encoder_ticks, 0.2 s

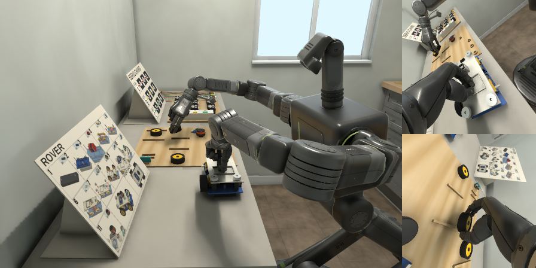R joints 99 87 -79 97 110 -59 -66, 503 -456 70, 40 -19 -90, 44 90 0, 48, tips 15 13 124, 24 76 125, 7 76 125, -10 42 56, -22 41 51. L joints 117 30 -96 108 120 -53 -26, 399 -24 79, 0 0 -100, 13 99 0, 0, tips 15 -42 123, 23 -53 124, 6 -54 124, -9 -41 64, -21 -39 58. Torso joints 177. Base. Camera 641 809 551, -18 -91 -38, -98 20 0
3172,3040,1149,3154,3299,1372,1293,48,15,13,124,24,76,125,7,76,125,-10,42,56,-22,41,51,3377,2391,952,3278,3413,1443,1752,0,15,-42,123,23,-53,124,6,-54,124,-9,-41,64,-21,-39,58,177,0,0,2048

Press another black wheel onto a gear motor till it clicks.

3250,2914,1098,3093,3351,1241,1400,33,18,53,113,22,56,120,6,55,118,-10,41,57,-21,42,51,3369,2391,944,3280,3406,1446,1749,3,15,-39,124,24,-55,125,6,-56,125,-9,-41,64,-21,-39,58,177,0,0,2048
